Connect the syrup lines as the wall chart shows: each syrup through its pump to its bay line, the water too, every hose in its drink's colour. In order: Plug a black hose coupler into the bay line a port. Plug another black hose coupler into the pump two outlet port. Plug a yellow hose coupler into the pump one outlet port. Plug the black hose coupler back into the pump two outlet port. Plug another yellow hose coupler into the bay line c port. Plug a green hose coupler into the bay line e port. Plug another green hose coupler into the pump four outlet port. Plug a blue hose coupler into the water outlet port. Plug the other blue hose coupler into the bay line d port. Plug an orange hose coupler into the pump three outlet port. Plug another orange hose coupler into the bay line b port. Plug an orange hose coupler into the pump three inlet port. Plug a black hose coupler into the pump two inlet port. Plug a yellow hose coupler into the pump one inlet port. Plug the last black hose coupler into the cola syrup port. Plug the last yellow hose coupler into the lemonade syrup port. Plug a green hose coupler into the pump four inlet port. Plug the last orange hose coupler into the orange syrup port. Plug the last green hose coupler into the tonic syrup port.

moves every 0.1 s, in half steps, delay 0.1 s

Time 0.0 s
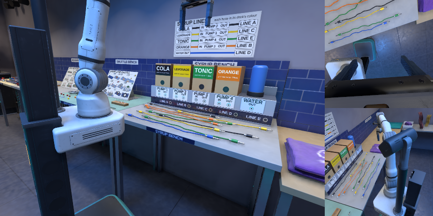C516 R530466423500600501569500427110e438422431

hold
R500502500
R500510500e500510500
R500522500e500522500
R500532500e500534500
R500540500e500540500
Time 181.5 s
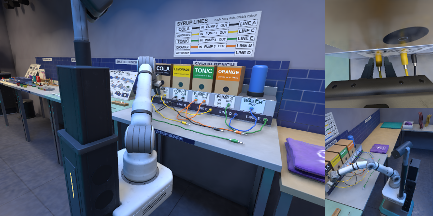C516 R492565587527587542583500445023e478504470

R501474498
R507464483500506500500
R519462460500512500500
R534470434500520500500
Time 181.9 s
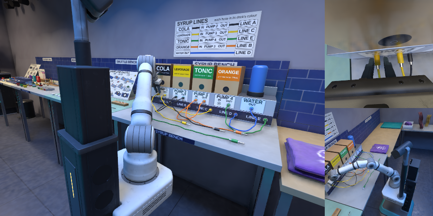C516 R494559583529587540581500441023e479501466

R547484416500528500500
R556496408498532499500
R562500406498532499500
R564500407499532502500
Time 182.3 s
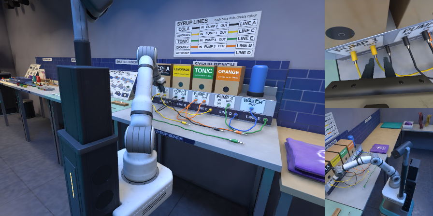C516 R505557565537587533567500425023e481491453

R564500407499534502500
R563502409498534499500
R563502409498534499500
R563502409500534500500
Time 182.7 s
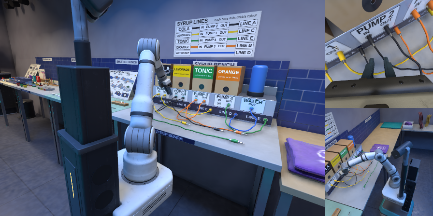C516 R519557545544587523546500411023e484484441

R562502406500532500500
R561504408498532499500
R561508408498534499500
R561514408498534499500
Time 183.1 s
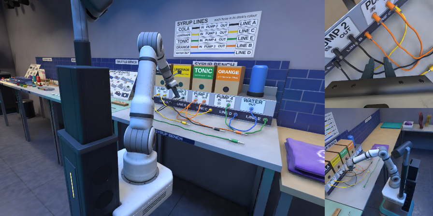C516 R532558526548587512524500403023e486480431

R560518410500532500500
R560520410500532500500
R558522409498532499500
R558520409498532499500
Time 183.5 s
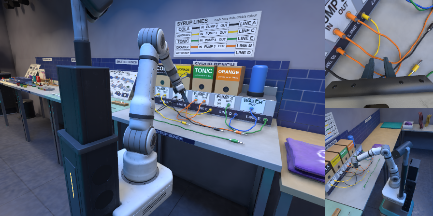C516 R545563506550587500500500400023e488478423

R557522411500532500500
R557522411500532500500
R557520411498532499500
R557520411498532499500
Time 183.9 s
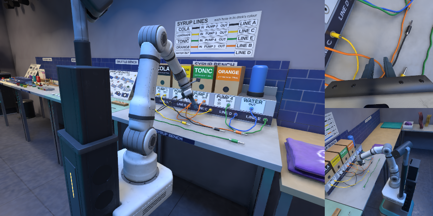C516 R556567489549587490480500402023e489477419

R558522409500532500500
R558522409500532500500
R557520411498532499500
R553520417498530499500
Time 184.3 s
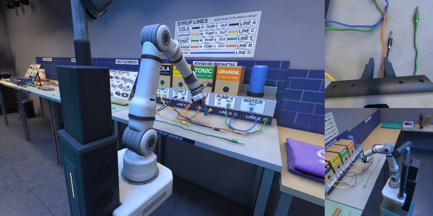C516 R569571470545587479457500410023e492477417

R548518426498528499500
R535520444500520500500
R520524470500512500500
R507520488
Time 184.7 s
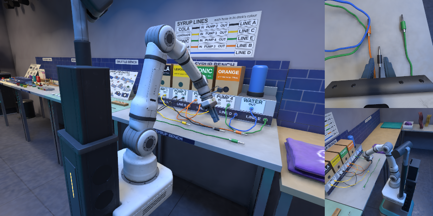C516 R578577455540587471441500419023e497478416

R502510497
hold
hold
hold
R500502500504500498500
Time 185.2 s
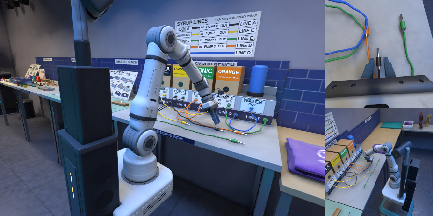C516 R578578455540587471441500419023e498478417

R498506499509502493500
R499508497513502489500
R499512497518502485500
R499520497521502484500
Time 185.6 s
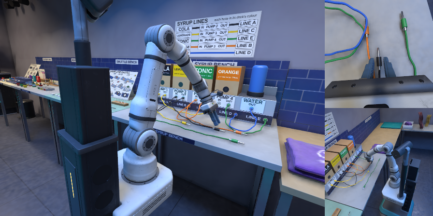C516 R578579455545586476440509420023e496478415

R500526500519502488500
R502530504511500493500
R504528505
R502518504500500500500
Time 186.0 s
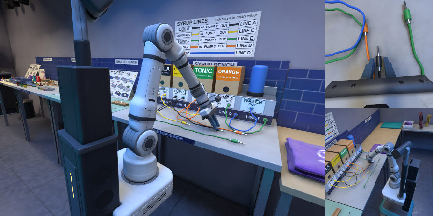C516 R579586455551585485441522423023e496477414

hold
hold
R500502500500500500477
hold
hold
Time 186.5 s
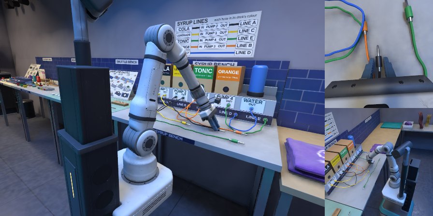C516 R579586455551585485441522423020e496477415

hold
hold
hold
R500484500
R495466504500498500500
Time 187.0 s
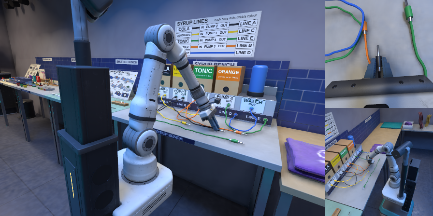C516 R579586455551585485441522423014e496477414

R476448514499490502500
R454442527496482502500
R435446540494474503500
R420456550493468505500
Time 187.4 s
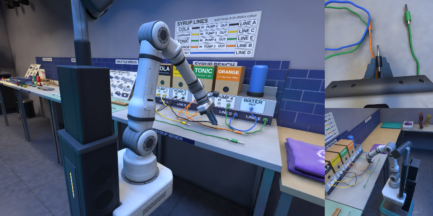C516 R572575459552585488448520417014e487475408

R410460554493464505500
R409460553493464505500
R410460554493464505500
R411460557491464504500
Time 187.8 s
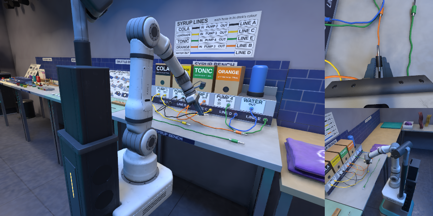C516 R556568469552586496468515407014e481475401

R409460556492464502500
R409460556492464502500
R409460556492464502500
R412460560492464502500
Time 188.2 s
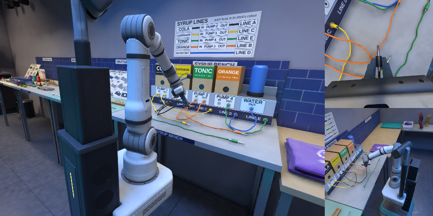C516 R536559480551586504493508401014e478475396

R416460564493464500500
R423462573493464500500
R431466582496464500500
R439470592496464500500
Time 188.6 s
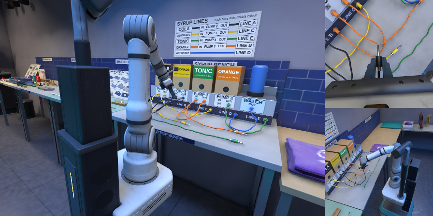C516 R518550494549587512520503402014e479475398

R450474601498466499500
R461476607498468499500
R469480609500470500500
R475482610500472500500
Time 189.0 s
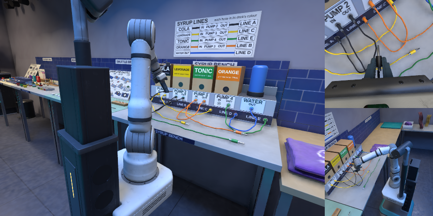C516 R506544517545587522546499411014e479476415

R478482612502472501500
R478482612502472501500
R477482610503472499500
R477482610503472499500
